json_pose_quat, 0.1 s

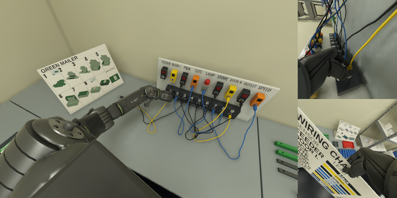R 288 -726 1403, -16 11 -98, 83 -52 -19, 0, tips 12 34 104, 17 44 105, 4 43 104, -10 42 102, -23 42 91. L 638 288 908, 71 18 -68, -25 97 0, 2, tips 13 -30 104, 13 -51 105, 5 -38 53, -8 -36 47, -18 -35 43. Base. Head 37 49. Camera 115 45 1540, 52 40 -75, 60 -80 0
{"right": {"position": [0.288, -0.726, 1.403], "rotation": [0.086, -0.870, -0.483, 0.043], "gripper": 0.000, "thumb": [0.012, 0.034, 0.104], "index": [0.017, 0.044, 0.105], "middle": [0.004, 0.043, 0.104], "ring": [-0.010, 0.042, 0.102], "little": [-0.023, 0.042, 0.091]}, "left": {"position": [0.638, 0.288, 0.908], "rotation": [0.396, -0.114, 0.910, 0.051], "gripper": 0.002, "thumb": [0.013, -0.030, 0.104], "index": [0.013, -0.051, 0.105], "middle": [0.005, -0.038, 0.053], "ring": [-0.008, -0.036, 0.047], "little": [-0.018, -0.035, 0.043]}, "base": [0.000, 0.000, 0.000], "head": [0.649, 0.850]}

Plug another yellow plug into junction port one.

{"right": {"position": [0.288, -0.726, 1.404], "thumb": [0.015, 0.064, 0.086], "index": [0.015, 0.022, 0.093], "middle": [0.004, 0.037, 0.101], "ring": [-0.010, 0.040, 0.101]}, "left": {"position": [0.644, 0.289, 0.908], "gripper": 0.000, "thumb": [0.014, -0.043, 0.099], "index": [0.015, -0.039, 0.101], "ring": [-0.009, -0.035, 0.047], "little": [-0.018, -0.034, 0.044]}}
